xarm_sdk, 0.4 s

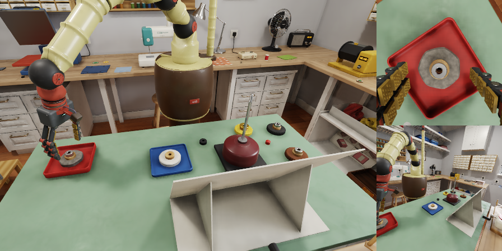R 490 -616 81, -12 -16 -98, -79 62 0, 93. Base. Camera 1150 -379 547, -77 28 -57, 33 94 0
arm.set_servo_cartesian([490.2, -616.1, 81.1, -179.8, -11.3, -128.3])
arm.set_gripper_position(601)
base.move(0.0, 0.0, 0.0)

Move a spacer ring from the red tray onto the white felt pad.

arm.set_servo_cartesian([491.1, -620.4, 82.2, -180.0, 0.1, -128.2])
arm.set_gripper_position(318)
base.move(0.2, -0.2, 0.0)
